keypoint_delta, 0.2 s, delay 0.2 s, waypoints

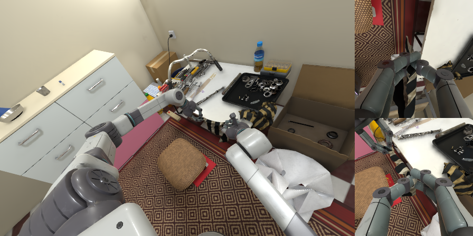R 35 583 408, -22 57 79, 96 0 27, 0, tips 0 -4 145, 12 2 147, -12 6 145. L -101 656 549, 36 93 1, 64 -25 72, 0, tips 0 1 144, 12 4 144, -12 -3 148. Camera 1123, -28 71 65, 93 36 0

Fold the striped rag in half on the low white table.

R508548502495499498504499501t500519489i500482490m500489495 L516469494460508539459508541t500481489i500512493m500520490
